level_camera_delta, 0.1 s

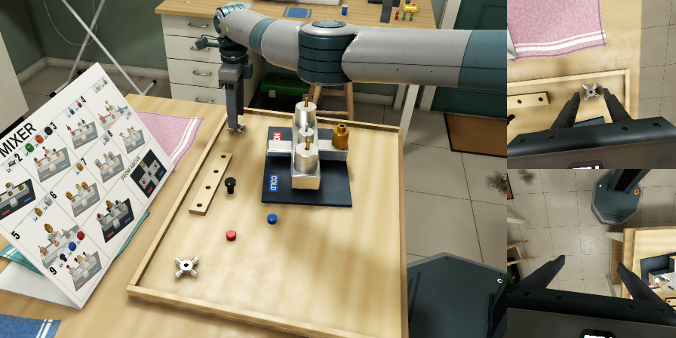R 379 424 1234, 0 100 0, -42 0 -91, 128. L -48 633 1014, 1 100 0, 21 0 98, 57. Base. Camera 687, 0 63 78, 100 0 0

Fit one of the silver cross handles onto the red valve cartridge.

R500500500 L499507501500500501500 B500500500
